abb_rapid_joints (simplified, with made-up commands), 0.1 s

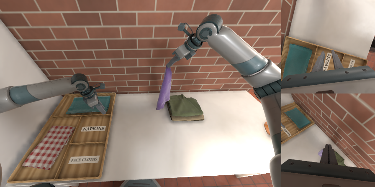R joints 80 39 -56 106 74 -88 16, 696 -152 1275, 45 32 -83, 68 -73 9, 2. L joints 74 58 -85 119 79 -76 0, 530 268 1020, 7 -16 -99, -88 -48 1, 30. Torso joints 859. Base. Head 2 45. Camera 138 3 1587, 70 2 -71, 3 -100 0
T_ROB_R: MoveAbsJ [80.3,39.1,-56.5,106.2,73.8,-88.3,16.3], v10, fine, tool0;
T_ROB_R: g_MoveTo 1.7;
T_ROB_L: MoveAbsJ [73.6,58.0,-85.0,118.8,78.7,-76.4,-0.4], v10, fine, tool0;
T_ROB_L: g_MoveTo 30.1;
Set_torso [859.2];
Set_base [0.0,0.0,0.0];
Set_head [1.9,45.0];

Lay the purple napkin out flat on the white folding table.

T_ROB_R: MoveAbsJ [79.1,36.0,-60.9,111.9,69.4,-90.8,24.7], v300, fine, tool0;
T_ROB_R: g_MoveTo 0.3;
T_ROB_L: MoveAbsJ [73.8,58.0,-84.9,118.9,78.9,-76.6,-0.3], v10, fine, tool0;
Set_torso [856.5];
Set_base [0.0,0.1,0.0];
